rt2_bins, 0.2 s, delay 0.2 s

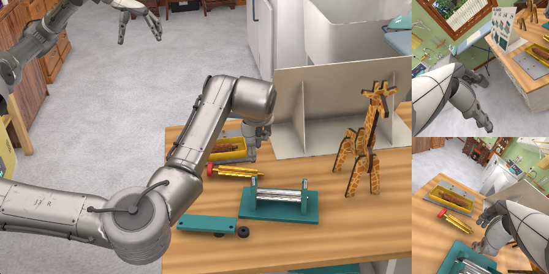R 725 -53 132, -2 1 -100, 37 93 0, 44, tips 14 21 134, 26 81 136, 7 81 135, -11 43 71. L 490 464 266, 0 0 -100, -100 0 0, 104, tips 9 10 133, 25 -112 135, 6 -113 135, -11 -113 131. Camera 510 -903 758, 10 83 -55, 98 -17 -8

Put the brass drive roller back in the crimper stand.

0 120 145 125 129 129 128 149 128 128 128 128 128 128 128 128 128 128 128 128 128 128 128 128 128 128 0 128 128 128 128 128 128 128 128 128 128 128 128
